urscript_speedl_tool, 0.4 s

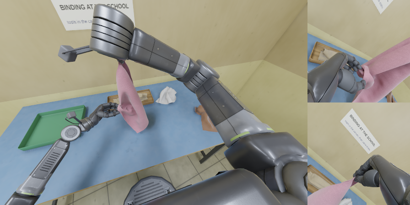R -127 182 402, 0 87 49, -35 -46 82, 0, tips 14 43 125, 23 49 125, 4 50 125, -12 47 122, -28 50 110. L -202 449 372, 95 17 27, 27 0 -96, 33, tips 15 -23 124, 21 -71 125, 4 -73 125, -13 -71 121, -28 -72 110. Base. Camera 663, 0 73 69, 100 0 0

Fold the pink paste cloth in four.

speedl(in_tool([0.000, 0.000, 0.000, 0.00, 0.00, 0.00]), a=5) # right
rq_move(255) # right
set_thumb([0.000, 0.000, 0.000]) # right
set_index([0.000, 0.000, 0.000]) # right
set_middle([0.000, 0.000, 0.000]) # right
set_ring([0.000, 0.000, 0.000]) # right
set_little([0.000, 0.000, 0.000]) # right
speedl(in_tool([0.000, 0.000, 0.000, 0.00, 0.00, 0.00]), a=5) # left
rq_move(155) # left
set_thumb([0.000, 0.000, 0.000]) # left
set_index([0.000, 0.000, 0.000]) # left
set_middle([0.000, 0.000, 0.000]) # left
set_ring([0.000, 0.000, 0.000]) # left
set_little([0.000, -0.002, 0.000]) # left
set_base([0.000, 0.000, 0.000])
